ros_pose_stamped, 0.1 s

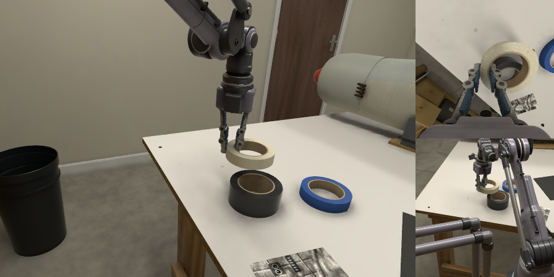R 587 -166 104, 7 1 -100, 8 -100 0, 17. Camera 28 -284 368, 87 28 -40, 33 -94 6
pose: {position: {x: 0.5871, y: -0.1662, z: 0.1039}, orientation: {x: -0.998, y: -0.042, z: -0.037, w: 0.004}}
gripper: {position: 0.0175}

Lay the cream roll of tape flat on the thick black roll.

pose: {position: {x: 0.5526, y: -0.1854, z: 0.0974}, orientation: {x: -0.999, y: -0.042, z: -0.033, w: 0.003}}
gripper: {position: 0.0009}
